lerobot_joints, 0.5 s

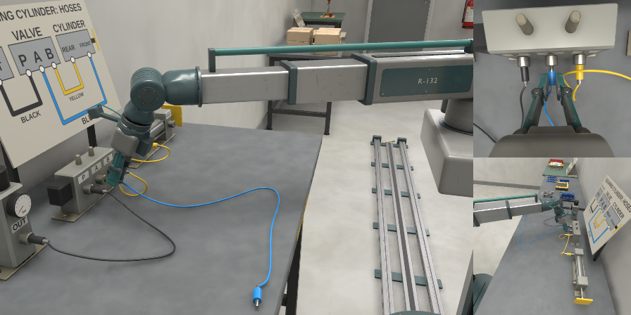R joints -26 90 147 162 -12 -67 28, 836 335 67, 42 0 -91, 0 -100 0, 13. Torso joints 639. Camera 347 1111 490, 24 -89 -39, -97 -26 0
{"j1.pos": -25.9, "j2.pos": 89.6, "j3.pos": 146.5, "j4.pos": 161.7, "j5.pos": -11.6, "j6.pos": -67.5, "j7.pos": 28.4, "grip.pos": 13, "t1.pos": 638.7}

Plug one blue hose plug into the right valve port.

{"j1.pos": -25.4, "j2.pos": 89.4, "j3.pos": 153.0, "j4.pos": 168.0, "j5.pos": -12.1, "j6.pos": -65.8, "j7.pos": 28.3, "grip.pos": 0, "t1.pos": 638.8}
